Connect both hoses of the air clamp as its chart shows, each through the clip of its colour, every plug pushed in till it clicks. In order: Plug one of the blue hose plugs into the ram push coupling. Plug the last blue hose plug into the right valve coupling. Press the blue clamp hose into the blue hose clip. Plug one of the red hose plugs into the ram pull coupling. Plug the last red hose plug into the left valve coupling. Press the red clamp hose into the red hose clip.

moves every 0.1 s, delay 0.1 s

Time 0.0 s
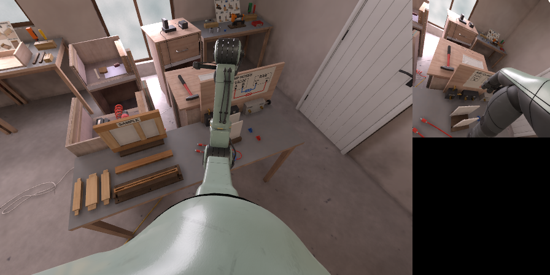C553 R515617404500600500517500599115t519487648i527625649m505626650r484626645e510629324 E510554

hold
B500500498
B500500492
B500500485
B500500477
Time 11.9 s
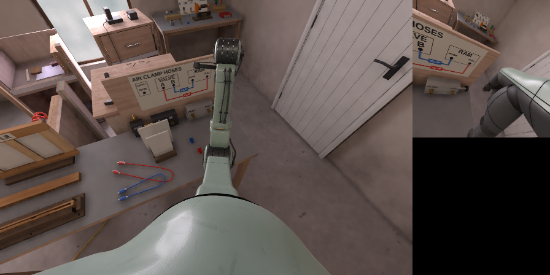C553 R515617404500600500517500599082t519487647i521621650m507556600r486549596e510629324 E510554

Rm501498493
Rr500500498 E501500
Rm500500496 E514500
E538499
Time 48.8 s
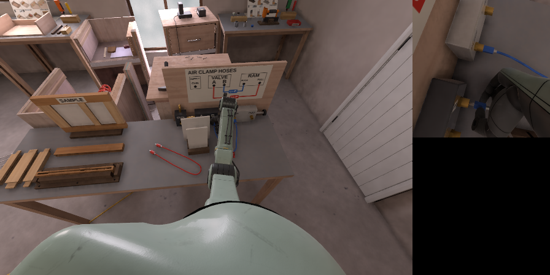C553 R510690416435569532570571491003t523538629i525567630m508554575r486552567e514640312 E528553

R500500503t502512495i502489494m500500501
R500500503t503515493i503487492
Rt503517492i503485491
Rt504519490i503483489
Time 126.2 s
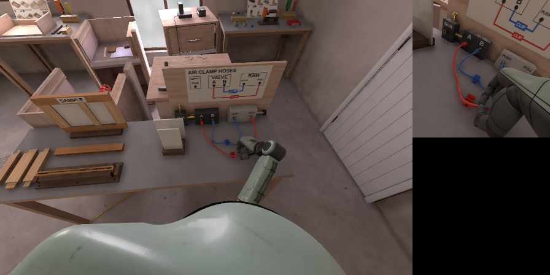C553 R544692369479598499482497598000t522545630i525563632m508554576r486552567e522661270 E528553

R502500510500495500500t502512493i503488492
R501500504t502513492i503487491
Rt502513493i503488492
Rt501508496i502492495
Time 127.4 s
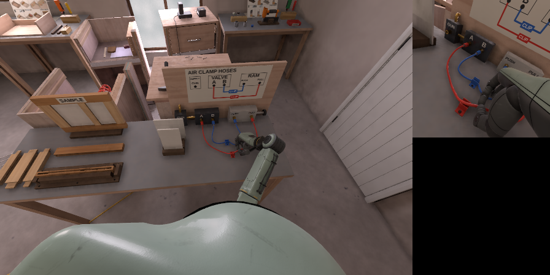C553 R544694375479598498476497597000t523545630i526563632m508554576r486552567e525659277 E528553

R500511498500500500500
R500510498
R500509498
R499507498
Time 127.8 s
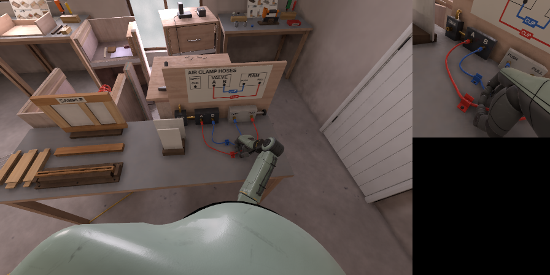C553 R544699374478598498476496597000t523545630i526563632m508554576r486552567e525659276 E528553

hold
hold
hold
R502501501
R504501502
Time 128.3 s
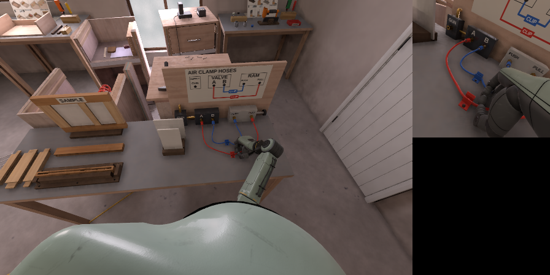C553 R544700374478598498476496597000t523545630i526563632m508554576r486552567e525659275 E528553

R507501503t501509495i501491494
R508501503t501510494i501490493
R508500503t501512493i502488492
R506500502t501514493i502487492
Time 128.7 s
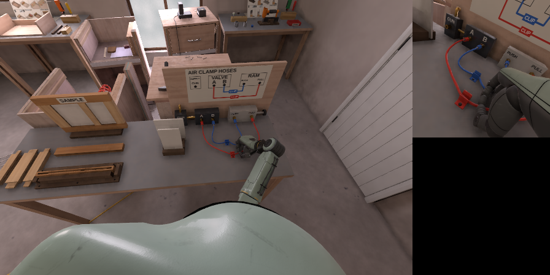C553 R547700375478598498476496597000t523545630i526563631m508554576r486552567e526659276 E528553

R504500501t502515492i503486491
Rt502514493i503487492
Rt502515492i503486491
Rt502516491i503485490
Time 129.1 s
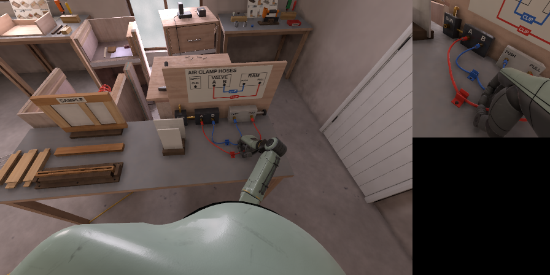C553 R548700375478598498476496597000t522545630i525563631m508554576r486552567e527658277 E528553

hold
hold
R500501500500499500500
Rt502511493i502491493m500500502r500499502
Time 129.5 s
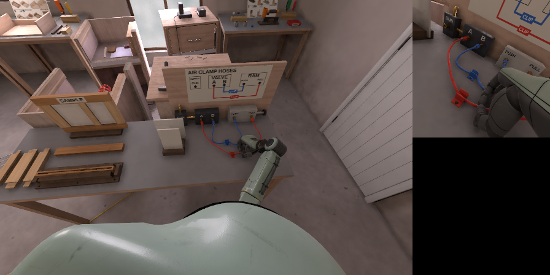C553 R548700375478598498475496597000t523545630i526562631m508554576r486552567e527658277 E528553

Rt500499497i499505497m500499507r500499506
R500500500t499488499i497517499m500497510r500497511
Rt498484501i495520500m500498510
Rt498483503i496516501m500500507r500499506
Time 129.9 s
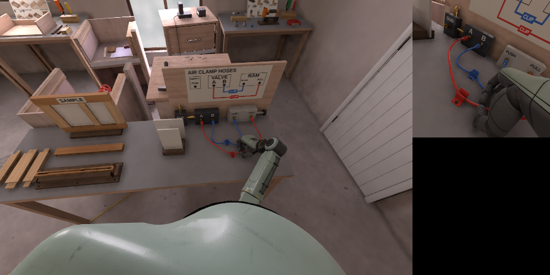C553 R548700375478598498475496597003t523540628i525572630m508552584r486549575e527658277 E528553

Rt499491500i498506500m500501504r500500503
Rt500499499i499501500
hold
hold
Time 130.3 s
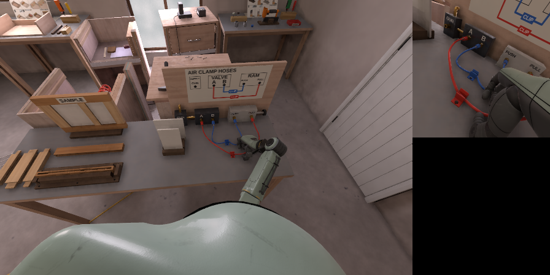C553 R548700375478598498475496597020t522529629i523583630m508552589r486549580e527658277 E528553

Rt500501500
R500499500
R500497499
R501493498
R501489497
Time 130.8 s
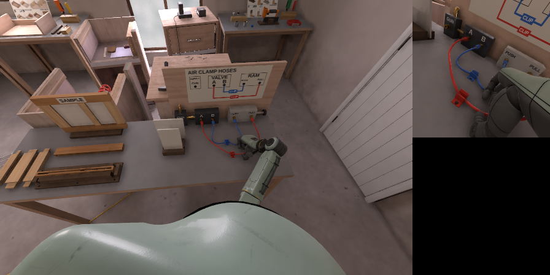C553 R548699375478598498475496597018t522530629i523582630m508552589r486549580e527658277 E528553

R499484494500500499500
R495481490501501498500
R488482484501501497500
R479485479501501495500
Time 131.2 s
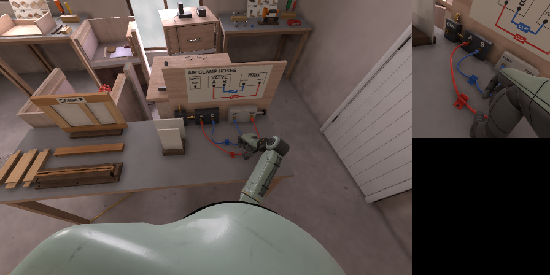C553 R546691370481598500476496597018t522530629i523582630m508552589r486549580e524660273 E528553

R469487474501502493500
R460490470502502491500
R454493471502502490500
R450494474502503490500
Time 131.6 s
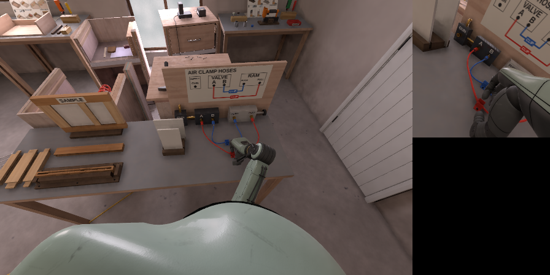C553 R533686360493600503478495598018t522530629i523582630m508552589r486549580e515664262 E528553

R452496479502502491500
R457497484501502492500
R460498488501502493500
R461498490501501493500
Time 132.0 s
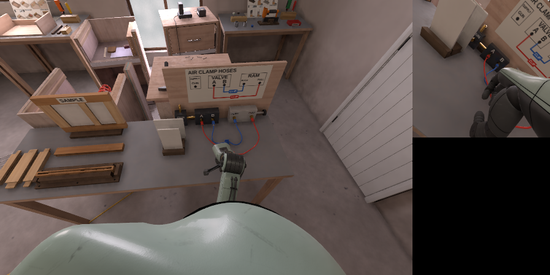C553 R513684352508600506482496598018t522530629i523582630m508552589r486549580e506666245 E528553

R463499491501501494500
R464499493501501494500
R464499494501501494500
R464499494501502494500
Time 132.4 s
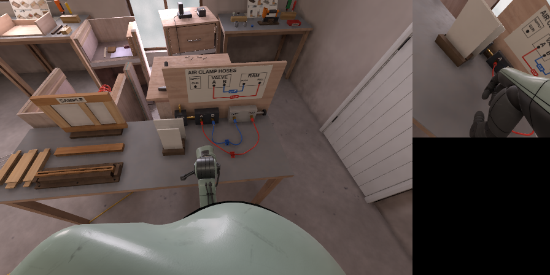C553 R497684348519598507484496599018t522530629i523582630m508552589r486549580e506665239 E528553

R464499496501502494500
R464499498501501494500
R463500499501501493500
R459500500501502492500
